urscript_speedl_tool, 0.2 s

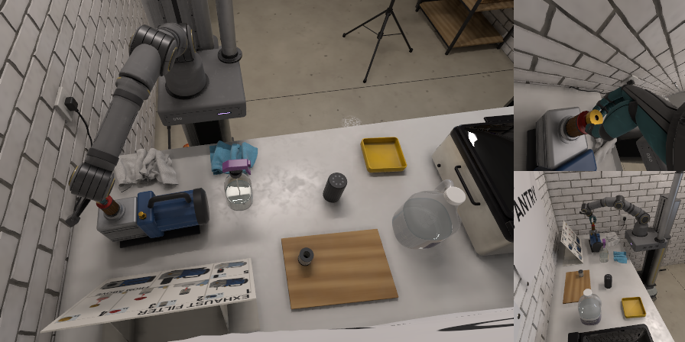R -409 694 337, 0 100 0, -76 0 65, 21, tips 13 22 104, 18 56 105, 3 55 105. Base. Camera 923, -1 86 51, 100 2 0

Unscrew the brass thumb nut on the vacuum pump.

speedl(in_tool([0.000, 0.000, 0.000, 0.01, 0.00, -2.03]), a=5)
rq_move(233)
set_thumb([-0.001, 0.010, -0.002])
set_index([0.000, 0.000, 0.000])
set_middle([0.000, 0.000, 0.000])
set_base([0.000, 0.000, 0.00])
